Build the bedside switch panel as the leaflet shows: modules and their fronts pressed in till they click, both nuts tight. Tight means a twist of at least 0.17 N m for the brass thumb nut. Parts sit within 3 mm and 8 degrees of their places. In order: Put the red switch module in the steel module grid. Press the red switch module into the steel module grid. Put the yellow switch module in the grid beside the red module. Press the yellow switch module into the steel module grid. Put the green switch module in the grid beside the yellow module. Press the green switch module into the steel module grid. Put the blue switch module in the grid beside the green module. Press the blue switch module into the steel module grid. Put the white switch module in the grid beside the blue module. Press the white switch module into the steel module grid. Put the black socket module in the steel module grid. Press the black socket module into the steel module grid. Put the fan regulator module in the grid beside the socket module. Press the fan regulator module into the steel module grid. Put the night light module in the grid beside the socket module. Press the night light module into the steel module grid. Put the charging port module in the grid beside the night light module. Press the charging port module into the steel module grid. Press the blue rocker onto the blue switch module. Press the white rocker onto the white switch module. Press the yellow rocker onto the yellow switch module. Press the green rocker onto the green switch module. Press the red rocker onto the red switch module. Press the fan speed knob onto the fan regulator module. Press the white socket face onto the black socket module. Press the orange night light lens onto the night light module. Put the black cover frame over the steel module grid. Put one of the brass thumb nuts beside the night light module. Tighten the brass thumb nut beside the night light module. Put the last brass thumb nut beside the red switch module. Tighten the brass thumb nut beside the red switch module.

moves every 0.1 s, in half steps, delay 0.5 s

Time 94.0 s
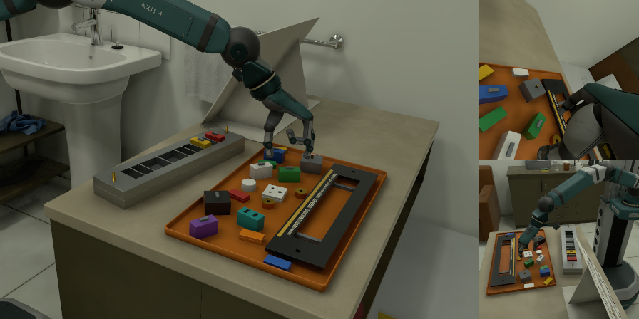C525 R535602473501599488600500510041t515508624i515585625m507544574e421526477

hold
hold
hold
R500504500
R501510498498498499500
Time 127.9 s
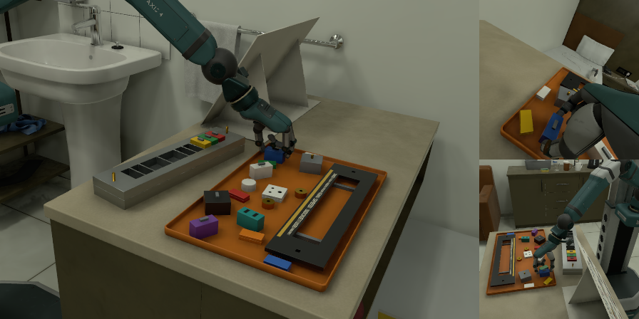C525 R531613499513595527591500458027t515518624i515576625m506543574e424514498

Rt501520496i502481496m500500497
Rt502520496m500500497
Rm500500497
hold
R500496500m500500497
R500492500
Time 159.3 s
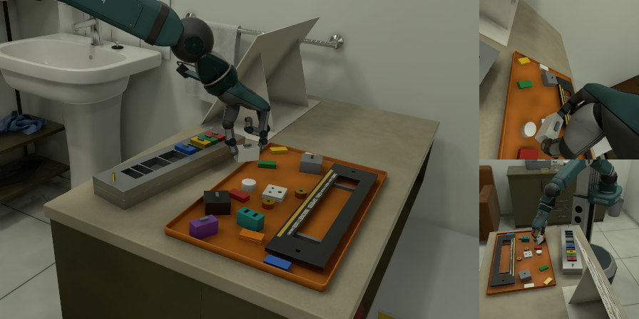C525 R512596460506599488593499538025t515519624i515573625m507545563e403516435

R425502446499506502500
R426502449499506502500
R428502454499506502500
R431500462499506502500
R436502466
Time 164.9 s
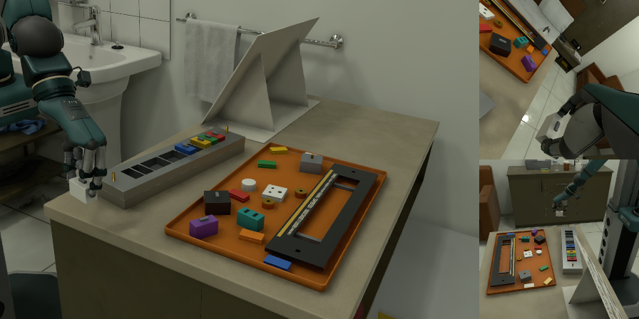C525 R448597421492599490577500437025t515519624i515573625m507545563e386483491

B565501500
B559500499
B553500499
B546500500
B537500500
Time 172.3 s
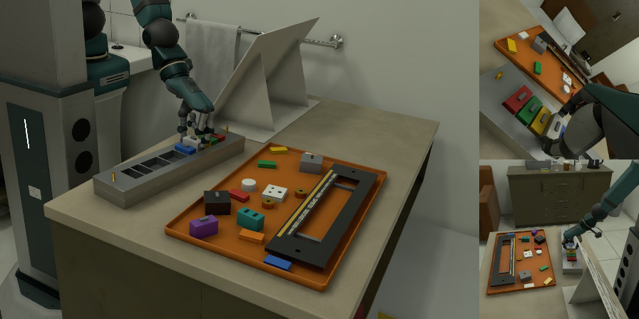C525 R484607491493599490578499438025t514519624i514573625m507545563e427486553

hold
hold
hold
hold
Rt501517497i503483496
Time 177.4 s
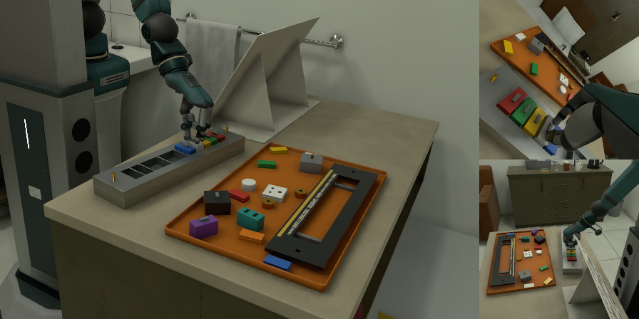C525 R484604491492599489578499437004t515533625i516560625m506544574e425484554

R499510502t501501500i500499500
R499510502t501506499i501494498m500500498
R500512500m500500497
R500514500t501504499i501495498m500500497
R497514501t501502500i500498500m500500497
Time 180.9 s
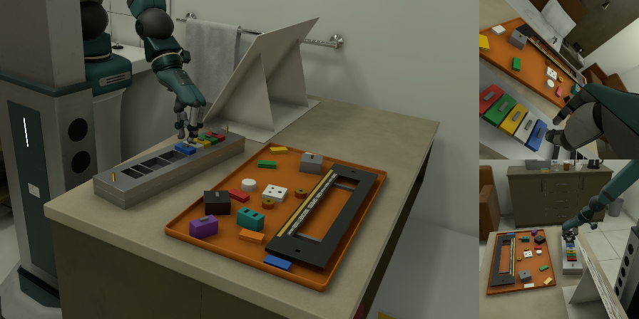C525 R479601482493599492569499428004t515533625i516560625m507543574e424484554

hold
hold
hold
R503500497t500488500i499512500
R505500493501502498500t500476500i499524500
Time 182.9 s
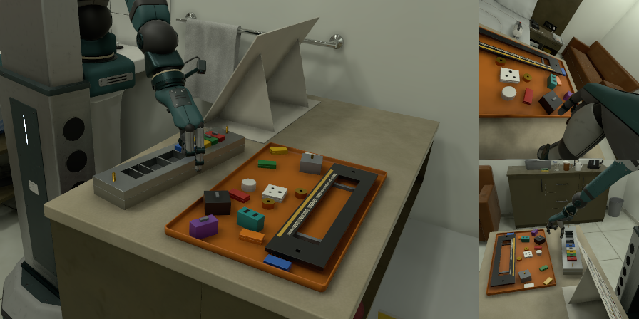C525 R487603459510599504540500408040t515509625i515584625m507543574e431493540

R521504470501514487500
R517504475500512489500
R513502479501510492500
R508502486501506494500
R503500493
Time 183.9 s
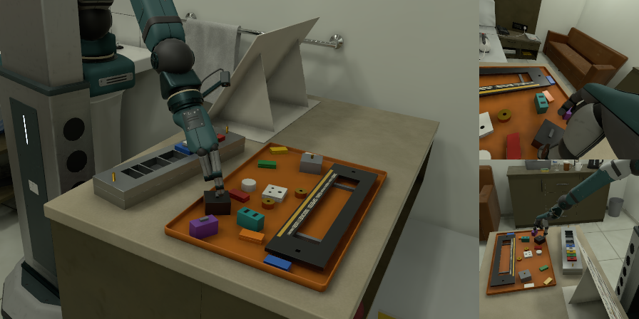C525 R500605443532595505515500401040t515509625i515584625m507543574e438504530

R498506499
R498510499
R496518498499498502500
R495526496
R498528495
R499528497502500501500
R498522499
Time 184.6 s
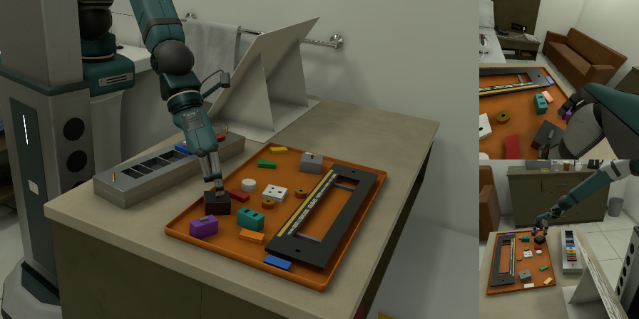C525 R500605442532595504514500401040t515509625i515584625m507543574e438505529

R498516499500500500500
hold
hold
hold
R500500500
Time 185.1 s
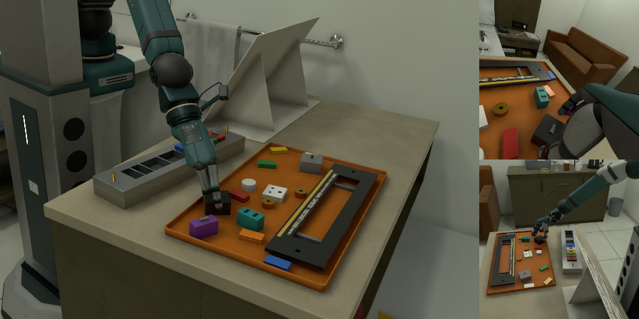C525 R499611441531595505515500401040t515509625i515584625m507543574e439508527

Rt500506500i500495500
hold
Ri500495500
Rt500504500i500495500
Ri500495500
Rt500503500i500495500
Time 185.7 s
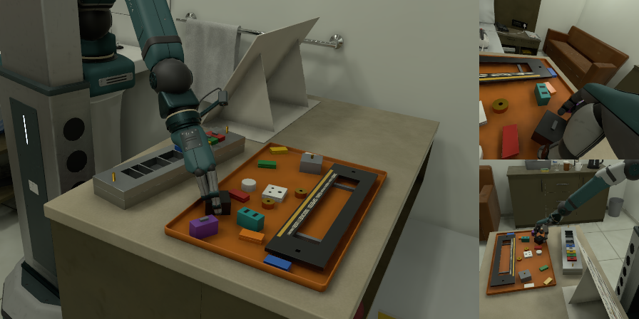C525 R499614441531595505515500401040t515509625i515584625m507543574e439509526

Rt500504500i500495500
Rt501500500i501500500
Rt501508499i501492499m500500499
Rt501517496i502483496m500500497
Rt502524494i503477494
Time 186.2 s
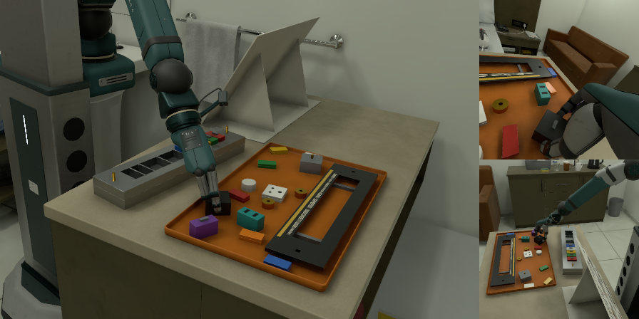C525 R499614441531595505515500401029t515516625i515576625m507543574e439509526

Rm500500497
Rt502524495i503476494m500500497
Rm500500497
Rm500500497
hold
R500494500t502524494m500500497
R500488500
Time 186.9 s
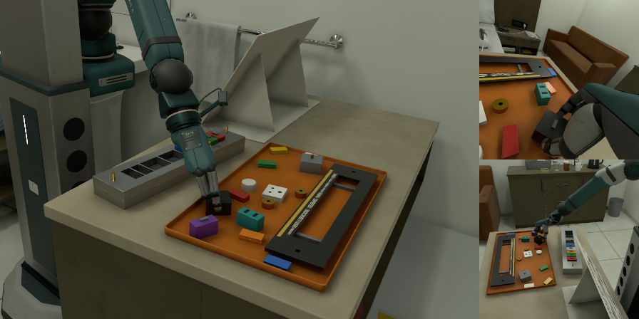C525 R499614441531595505515500401024t515519624i516573625m507543570e439510526

R502476501m500500497
R502466501
R501456503
R502452505i503476493m500501499
R498456519499496502500
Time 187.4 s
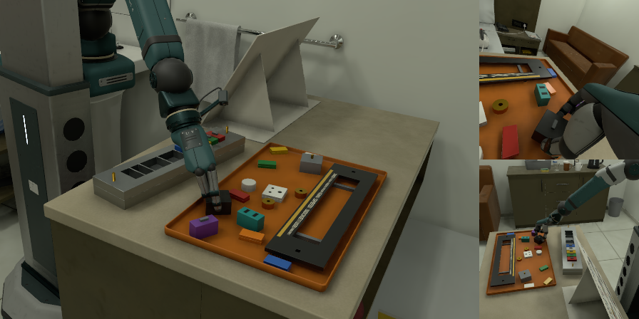C525 R499613441531595505515500401024t515519624i515573625m507544566e439509526

R494462534500492504500
R491476551499490506500
R491490561499488508500
R492496566499486508500
R491494568499486508500
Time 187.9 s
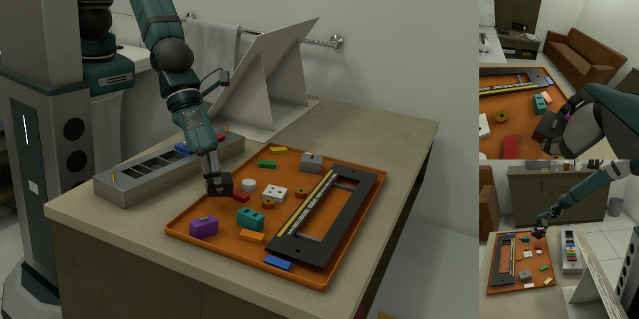C525 R499603442531595505515500401025t515519624i515573625m507544563e438505529

R490494565499486506500
R492496560499488506500
R496498555500488504500
R496498550500490504500
R496498540498492504500
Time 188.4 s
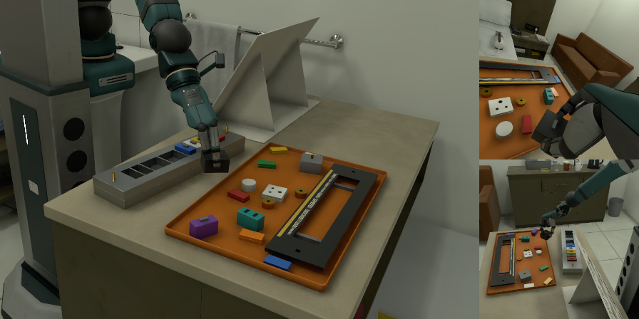C525 R496599457525597506526500403025t515519624i515573625m507545563e434496538

R497496532499494502500
R499498523501496503500
R498498514501496503500
R499500506
hold
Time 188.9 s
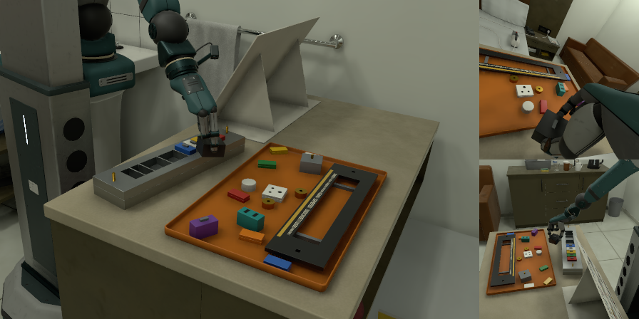C525 R494598472519598507535500406025t515519624i515573625m507545563e431489547

hold
hold
B496500504
B484500517
B467499535
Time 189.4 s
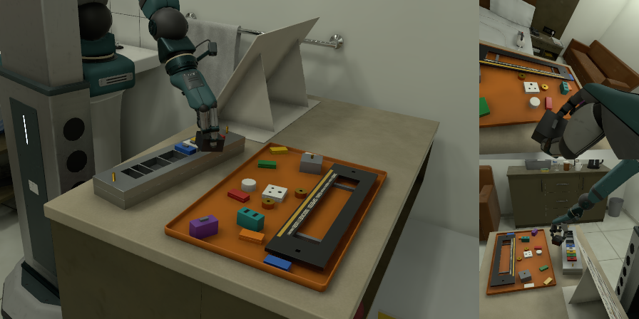C525 R493597476517598507539500408025t515519624i515573625m507545563e430487550

R498500499 B455498549
B451498553
B455498548
B466499536
B482499519
R502500501 B491500505
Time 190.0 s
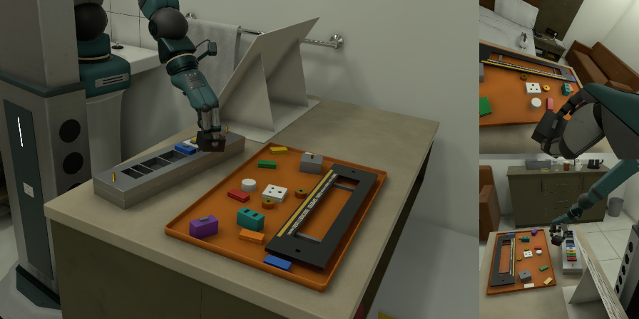C525 R494597476517598508543500410025t515519624i515573625m507545563e427487546

B487500498
R497500497 B475500498
B463500499
B454500500
B446500500
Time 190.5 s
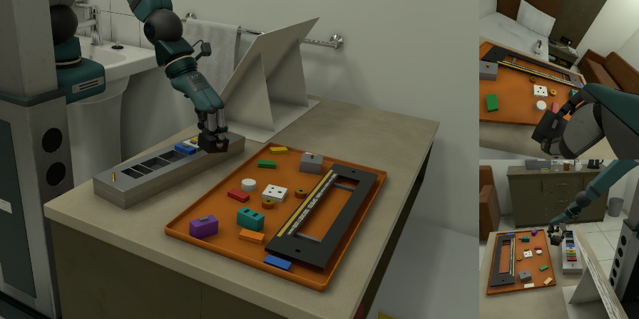C525 R495597475516598511556500417025t515519624i515573625m507545563e419487535

B439500500
B435500500
B434500500
B434500500
B436500499
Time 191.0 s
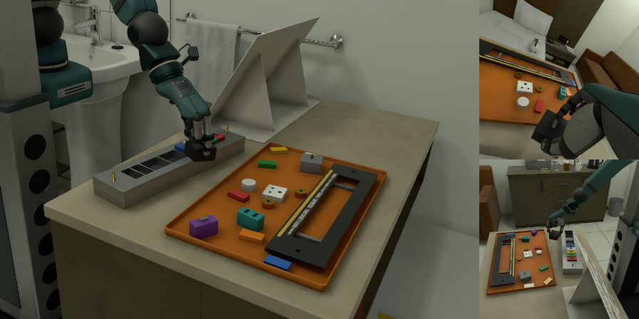C525 R488597461516598511555500417025t515519624i515573625m507545563e412487522

B440500499
B446500500
B455500500
B466500500
B477500500
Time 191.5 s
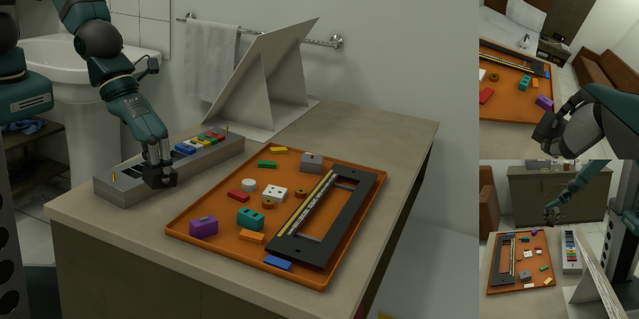C525 R472597431516598511555500417025t515519624i515573625m507545563e396487492

B489500500
hold
hold
hold
hold
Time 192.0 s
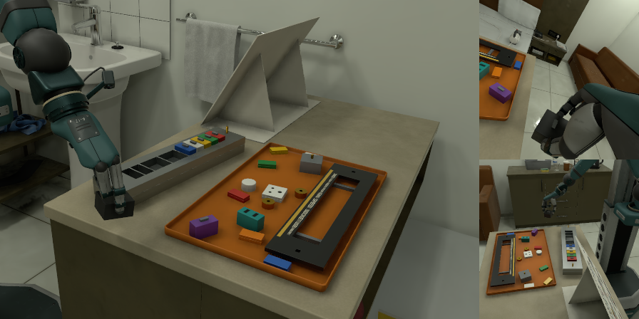C525 R460597409516598511555500417025t515519624i515573625m507545563e384487468

hold
hold
R500500504
R501500509
R503500514500498500500
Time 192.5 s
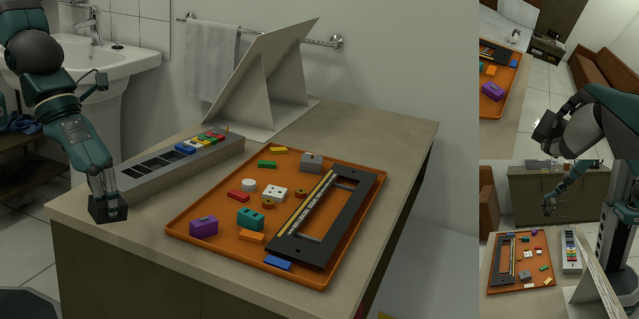C525 R458597406516598511555500417025t515519624i515573625m507545563e382487466

R504500521500496500500
R505500528500496500500
R505500535500494500500
R504498541500494500500
R505498545501494498500
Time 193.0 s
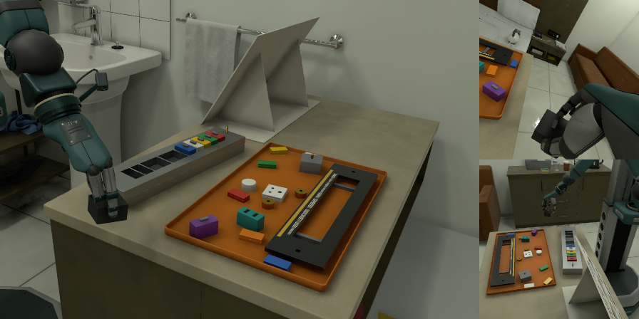C525 R458598406516598511555500417025t515519624i515573625m507545563e382487466

R508500553501492498500
R510502559501490498500
R513504562501490498500
R512504564503490499500
R510500567503490497500
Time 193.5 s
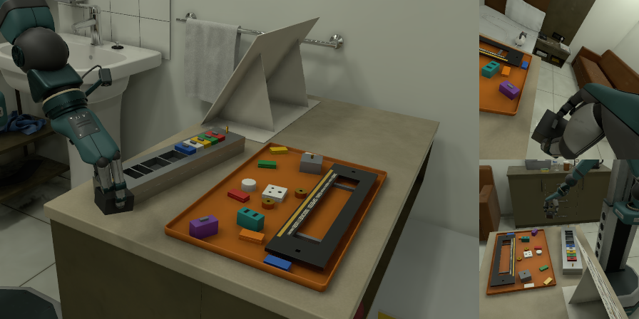C525 R459598414515598512559500419025t515519624i515573625m507545563e381486470

R511498570503490497500
R511498572503490497500
R511500570503488497500
R510500569503488497500
R508500569503490497500
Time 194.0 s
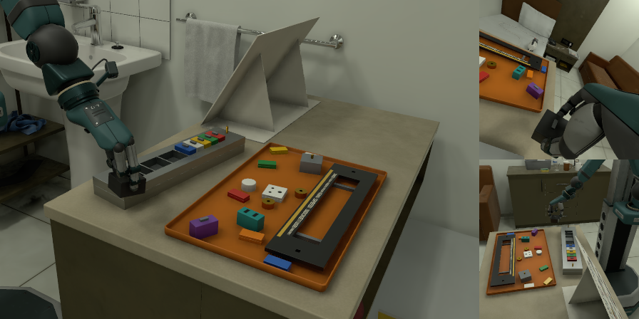C525 R461598429516598513566500425025t515519624i515573625m507545563e380484475

R509500565503490497500
R511502561503490497500
R511502555503492497500
R509506550503494497500
R505514544503494497500
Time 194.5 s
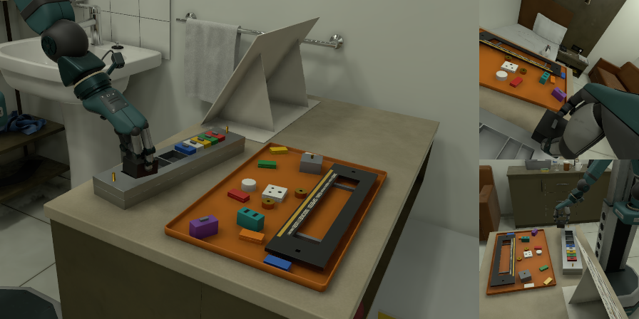C525 R464598447517597517573499431025t515519624i515573625m507545563e379482481

R504520536503496497500
R503520528503498497500
R502520520
R502514512503500499500
R500508504
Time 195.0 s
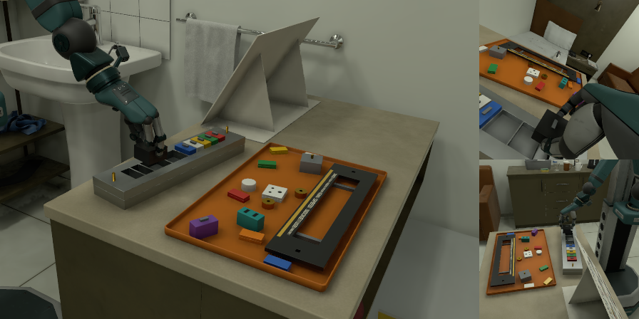C525 R466599462518596521578499437025t515519624i515573625m507545563e379481485

R501502503
hold
hold
R500500500
hold
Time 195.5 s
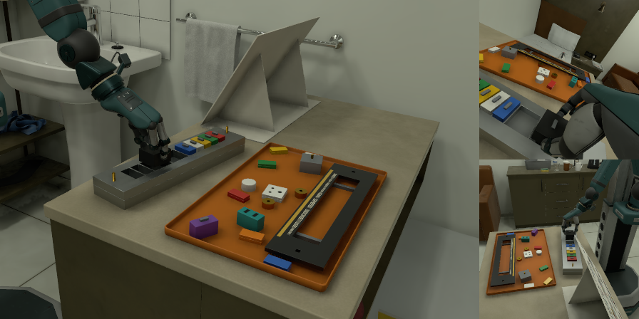C525 R466603468519595523579499438025t515519624i515573625m507545563e383483485

hold
R501502498497498501500
hold
hold
hold
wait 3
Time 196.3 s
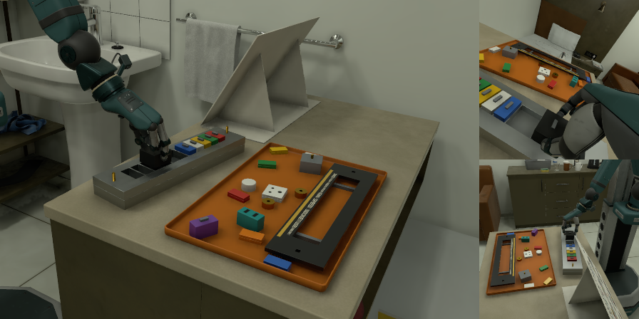C525 R467604468519595523579499439025t515519624i515573625m507545563e383483485

R501500498
R503500499
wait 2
R500502500
hold
R500504500
R500504500t501523494
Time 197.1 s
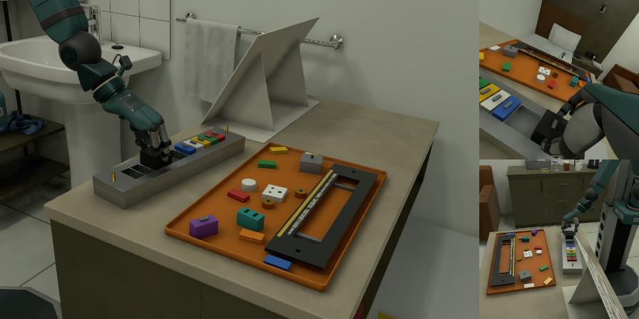C525 R467604468519596523579499439025t515519624i515573625m507545563e384483485

R500506500
hold
R500506500
R500500500
hold
hold
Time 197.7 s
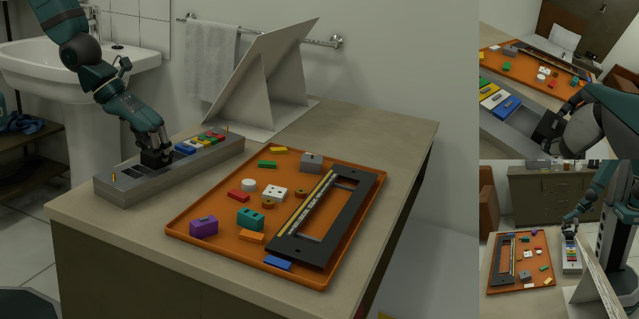C525 R467605468519596523579499439025t515519624i515572625m507545563e384483485

hold
hold
hold
R500500500
R500504500
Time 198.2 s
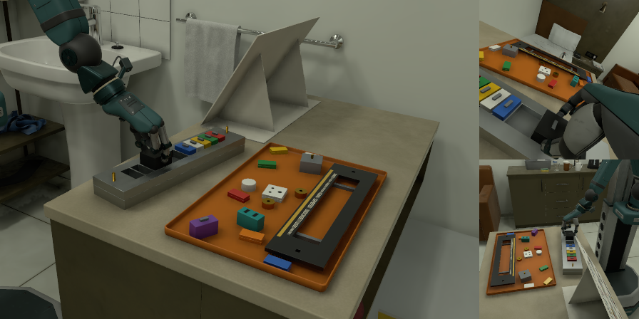C525 R467605468519596523579499439025t515518624i515572625m507545563e385484485

R500506500
R500506500
R500506500
R500508500
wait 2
R500502500
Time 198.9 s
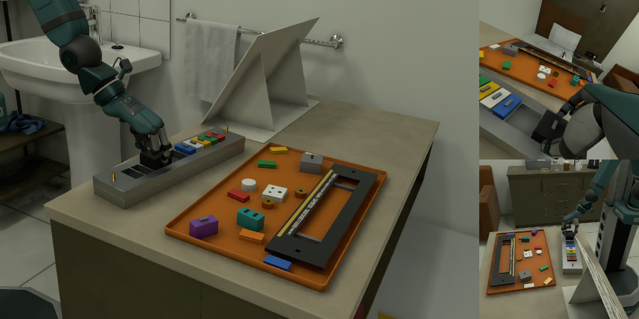C525 R467606468519596523579499439025t515518624i515572625m507545563e385484485

R501504498
hold
R500504500
hold
R500504500
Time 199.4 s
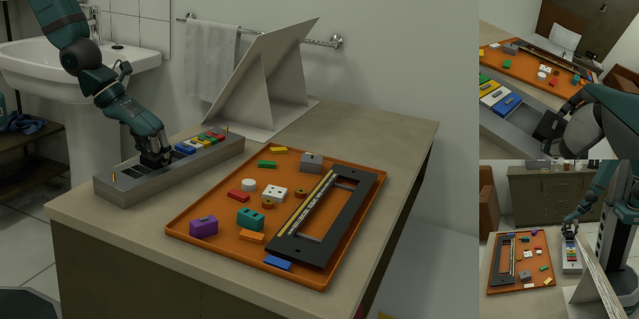C525 R467607468519596523579499439025t515518624i515572625m507545563e386484484

R500506500
R500504500
R500502500
hold
R500500500
R503498499
R503500499
R501504498
R501506498
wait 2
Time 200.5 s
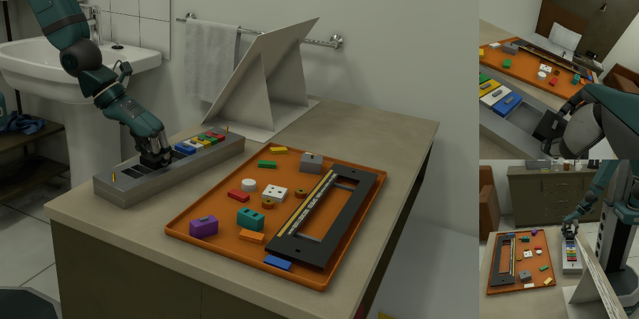C525 R467607468518596523579499439025t515518624i515572625m507545563e386484484

R501504498
R500502496
hold
R497500497
R496500498
R498502499
R498504499
hold
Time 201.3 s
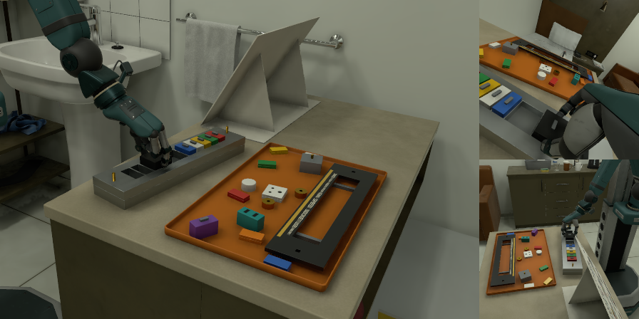C525 R467608468518596523579499439025t515518624i515571625m507545563e386485484

R498506499
R496506498
R496504500
R497502503
hold
R498500504500498500500
R497500501
R498502499t503524495
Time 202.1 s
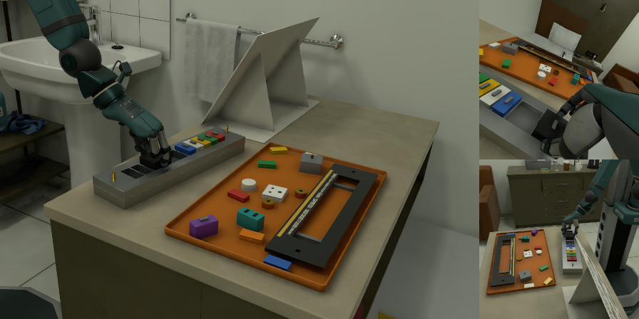C525 R467608468519596523579499439025t516518624i515572625m507545563e386484484

R499504497500500500500
R500506500
R500508500
hold
R504504502
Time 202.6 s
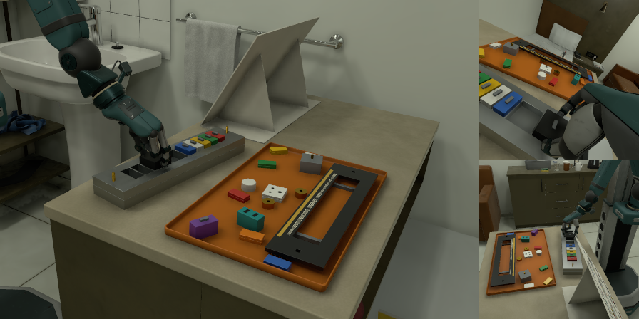C525 R467607468519596522580499439025t515519624i515572625m507545563e386484484

hold
R504504502500500500500
R504500500
R502502496
hold
R501504498
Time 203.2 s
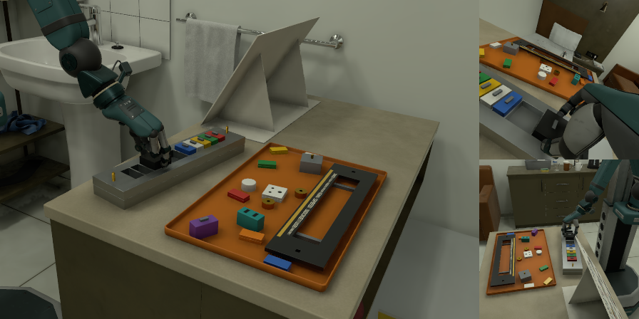C525 R467608468518596523580499439025t515518624i515572625m507545563e386484484

R501506498
hold
hold
R504502495
hold
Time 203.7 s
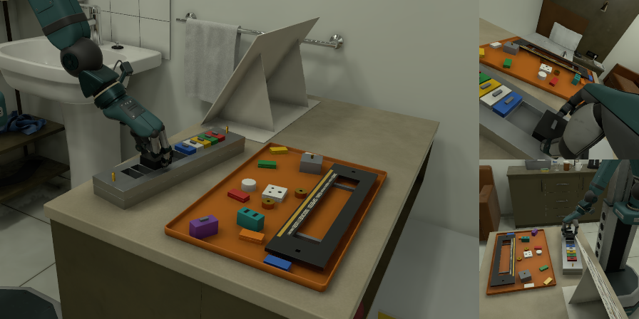C525 R467608468518596523580499439025t516518624i515571625m507545563e386485484

R502502494
R500500496
hold
R501502498t501525494i503479494
R501504498
R501506498
hold
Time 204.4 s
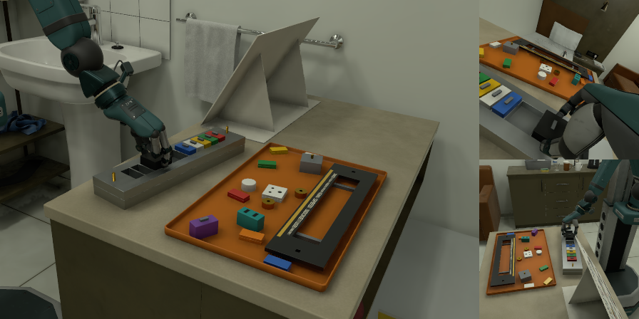C525 R467608468518596523580500439026t516517624i515571625m507545563e387485484

R500504496
R500502496498500499500
hold
R497502497
R496498498t499525495
R496500498
R498504499t499526494
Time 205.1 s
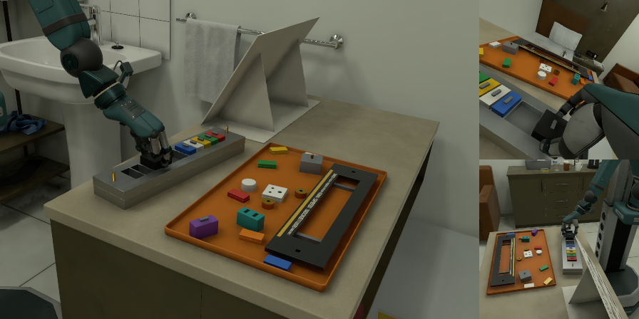C525 R467608468518596522579500439026t517517624i516571625m507545563e387485484

R498506499
hold
R496506498
R497504501500500500500
R497502503
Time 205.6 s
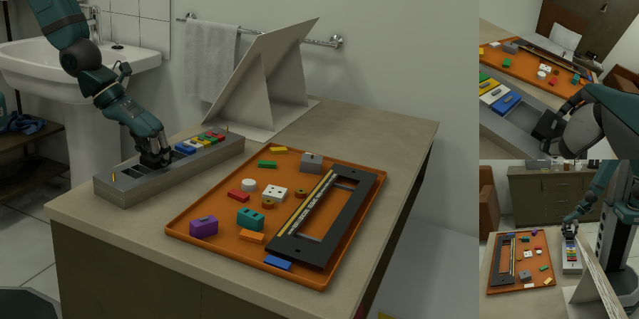C525 R467608468518596522580499439025t517518625i516571625m507545563e386484484

hold
R497500503
R498500504t500523494i502476493
R500504504
R500504504500500500500
R499506502
hold
R498504504
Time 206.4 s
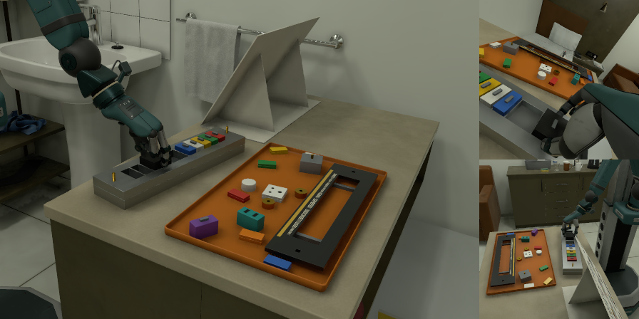C525 R466607468518596522580499439025t516519624i516573625m507545563e386484484

R500502504
R501502503
R502500501500500500500
hold
R499502502
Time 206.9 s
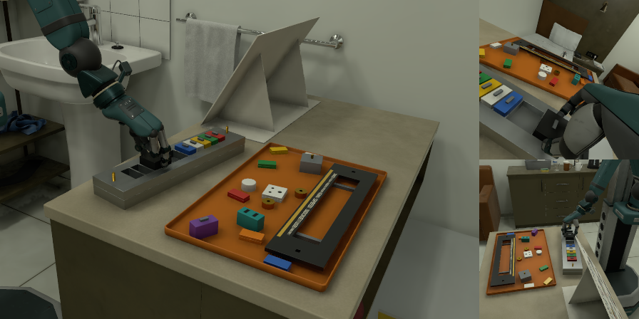C525 R467607468518596523580499439025t514519624i514573625m507545563e386484484

R499504502
R499506502
R500506500
hold
R504504500
R505504498
R503502497
R502500496
R503500497
